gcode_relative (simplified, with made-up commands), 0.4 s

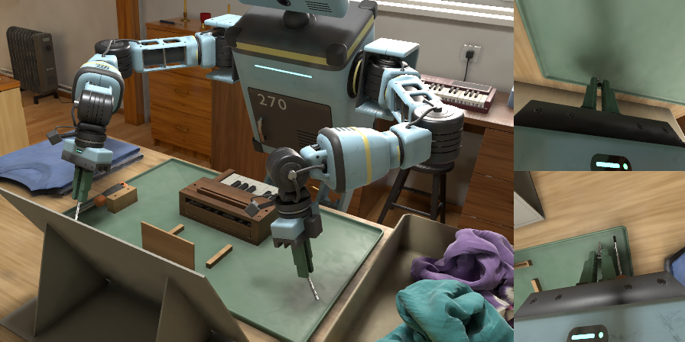R 646 -247 84, 33 -1 -94, 0 -100 1, 9. L 562 296 68, 0 29 -96, -100 0 0, 10. Base. Camera 1267 585 649, -77 -45 -44, -53 85 5

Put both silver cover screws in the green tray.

T1 G91 G1 X-15.7 Y0.4 Z-18.6 A0.1 B4.7 C-0.3 S0.4
T2 G91 G1 X-0.4 Y-25.2 Z-33.2 A-12.4 B0.2 C-0.1 S0.0
